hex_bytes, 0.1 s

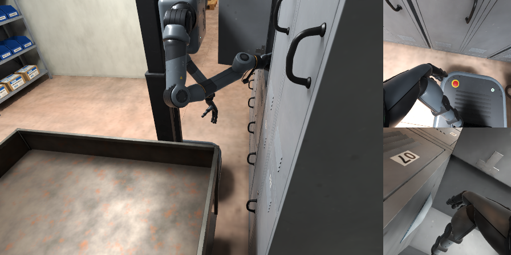R 415 493 1050, 90 19 -39, 41 -5 91, 96, tips 17 -13 122, 29 106 123, 6 107 125, -18 107 121. L 66 1014 1388, -43 69 -58, -71 -66 -25, 96, tips 17 13 122, 29 -106 123, 6 -107 125, -18 -107 121. Camera 1501, -4 62 79, 100 6 0

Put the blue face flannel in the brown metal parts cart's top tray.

7FC81984B8638AB871000800800800800800800800800800800800800800800800800800800000800800800800800800800800800800800800
